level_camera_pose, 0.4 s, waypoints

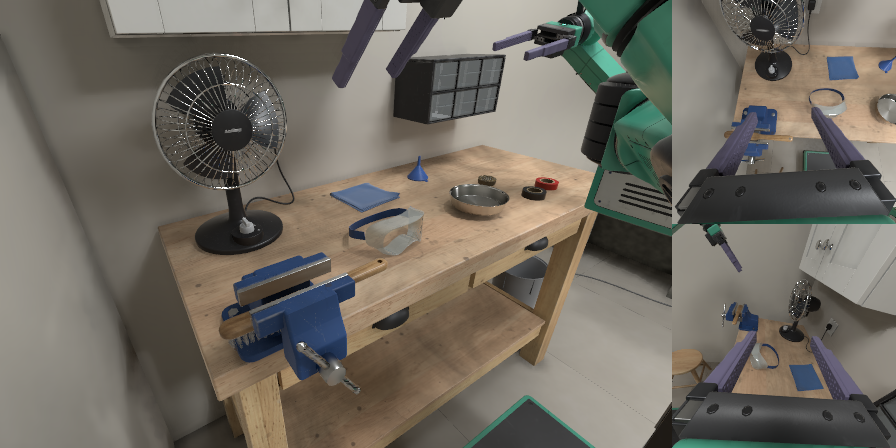R 382 28 828, -92 21 -34, -37 -18 91, 80. L 41 33 454, -39 76 52, 77 -4 64, 80. Camera 414, -1 47 88, 100 3 0
R595507457408521466463482591080 L510508363461576552577496564080

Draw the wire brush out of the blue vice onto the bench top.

L511518364455580541559492580075
